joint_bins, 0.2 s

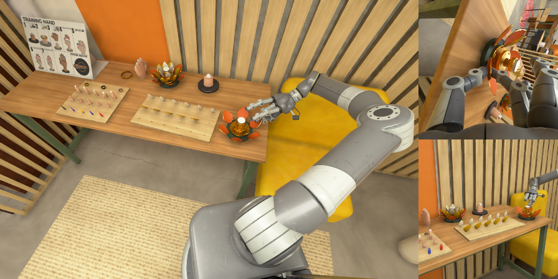R joints 70 73 57 75 -44 100 -150, 554 -202 63, -8 77 -63, -11 62 77, 0, tips 0 -12 175, 30 95 176, 0 8 178, -30 94 176. Torso joints 659. Base. Head -10 56. Camera 10 144 771, 55 -10 -83, -17 -98 0

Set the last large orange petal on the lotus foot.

128 129 128 128 128 127 128 0 128 128 128 128 128 128 128 128 128 128 128 128 128 128 128 128 128 128
